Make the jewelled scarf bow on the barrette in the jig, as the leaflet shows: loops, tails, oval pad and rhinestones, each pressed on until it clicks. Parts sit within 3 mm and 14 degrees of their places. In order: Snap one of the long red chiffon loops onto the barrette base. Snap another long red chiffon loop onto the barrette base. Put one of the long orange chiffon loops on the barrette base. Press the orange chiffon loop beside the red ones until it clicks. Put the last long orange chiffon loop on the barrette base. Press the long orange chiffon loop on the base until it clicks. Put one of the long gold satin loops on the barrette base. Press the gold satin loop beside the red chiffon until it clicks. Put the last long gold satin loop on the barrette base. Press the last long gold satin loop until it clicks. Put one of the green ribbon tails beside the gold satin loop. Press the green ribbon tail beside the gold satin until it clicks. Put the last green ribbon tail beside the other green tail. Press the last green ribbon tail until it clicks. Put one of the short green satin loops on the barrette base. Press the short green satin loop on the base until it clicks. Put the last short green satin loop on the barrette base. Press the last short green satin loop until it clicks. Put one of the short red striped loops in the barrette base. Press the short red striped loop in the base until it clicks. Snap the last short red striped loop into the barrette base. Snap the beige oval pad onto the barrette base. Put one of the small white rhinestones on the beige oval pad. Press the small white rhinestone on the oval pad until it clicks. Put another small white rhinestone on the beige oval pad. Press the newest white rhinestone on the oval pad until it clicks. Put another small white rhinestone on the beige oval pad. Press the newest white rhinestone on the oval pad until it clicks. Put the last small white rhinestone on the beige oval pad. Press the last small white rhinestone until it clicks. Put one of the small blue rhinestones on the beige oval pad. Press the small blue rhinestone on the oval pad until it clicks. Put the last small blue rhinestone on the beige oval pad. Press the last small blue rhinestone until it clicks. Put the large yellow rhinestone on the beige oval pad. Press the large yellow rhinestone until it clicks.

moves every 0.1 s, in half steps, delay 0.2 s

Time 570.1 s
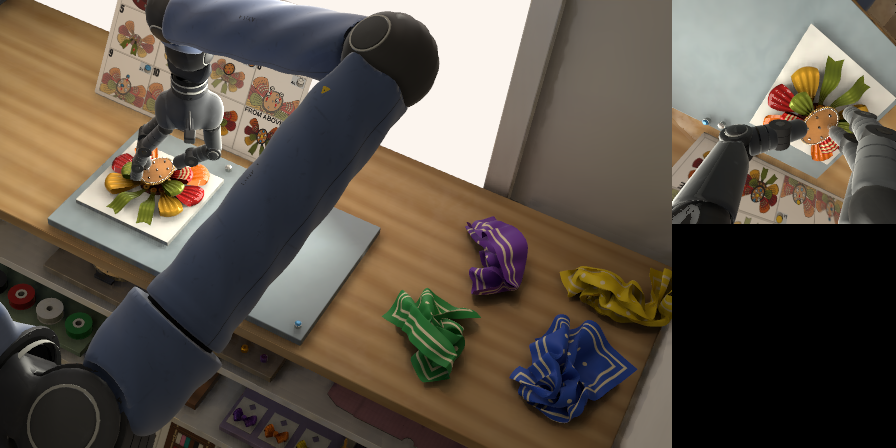C547 R469829595497600501400497495044t500516658i515589678m485575678e539703518

Rm500493502
Rm500492502
hold
Rm500492502
Rm500491502
hold
R498502498
R498496498m500491502
R498488498
R498482498e482484502
R498480498m500495501
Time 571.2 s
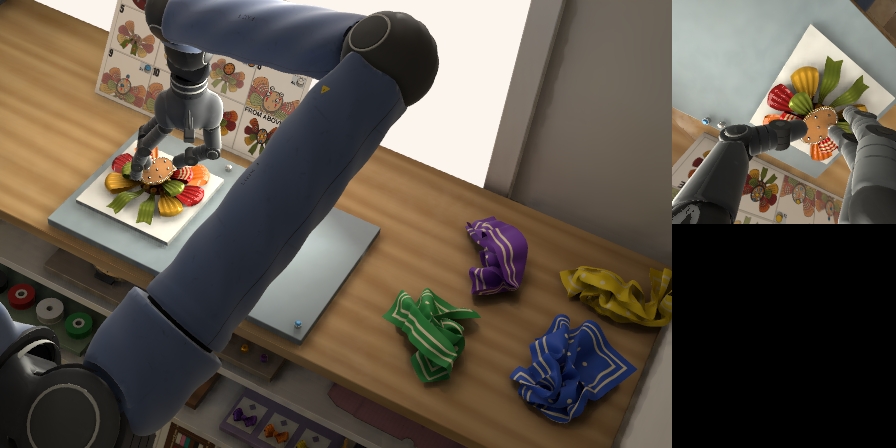C547 R469828595498600501400498495042t500516658i515589678m485573679e538702518

R496478499m500504499
R498480498m500507498
R498482498
R498488498m500504499
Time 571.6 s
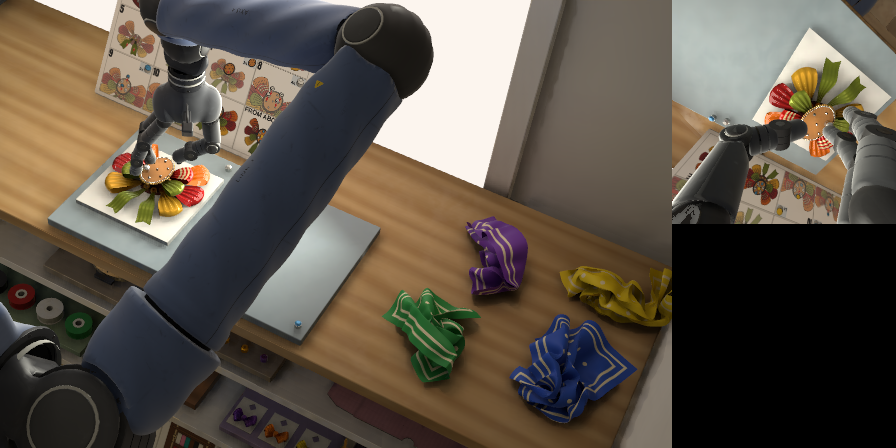C547 R469824595500600500400500495040t500516658i515589678m485569679e536699517

R498494500
hold
hold
hold
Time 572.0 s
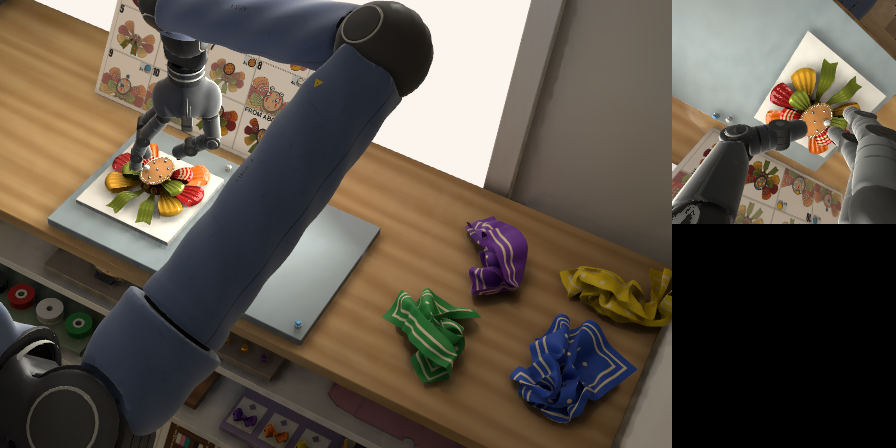C547 R469823595500600500400500495043t500516658i515589678m485574678e536698516

Ri500503499m500497500
hold
Rm500497500
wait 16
R511498504500502500500
R529500512500504500500
R551500519500508500500
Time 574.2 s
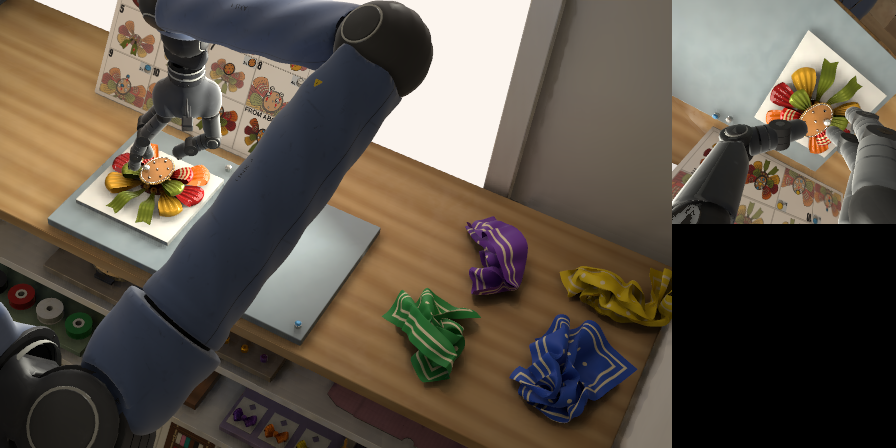C547 R470823595500600500400500496043t500516658i515591677m485571678e536698516

R567500526500512500500e518510490
R574502529500514498500
R572502529502512498500
R572504529502512500500
